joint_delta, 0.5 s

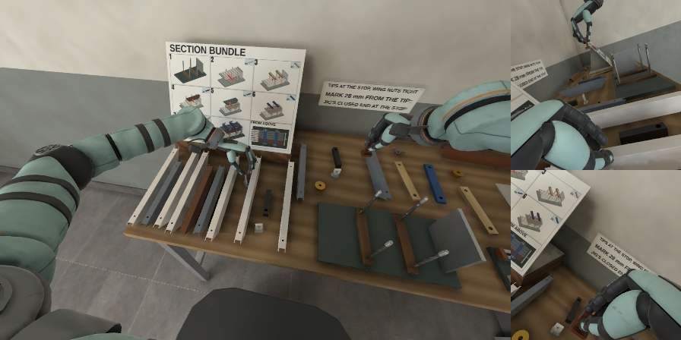R joints 85 77 -74 123 79 -66 97, 502 -173 214, 5 24 -97, 100 3 6, 0, tips 12 33 105, 18 45 106, 3 46 105. L joints 59 53 -61 79 150 -69 -27, 481 127 73, -39 -35 -85, -38 90 -20, 7, tips 13 -29 104, 17 -48 105, 4 -50 105. Torso joints 267. Base. Head 12 46. Camera 124 16 548, 61 14 -78, 20 -98 -2

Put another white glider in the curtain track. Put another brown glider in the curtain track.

R508536502540517477535501t502511496i499492497m500497499 L456431585375529406548502t500501501i500498500m500500500 B500500500 E501500
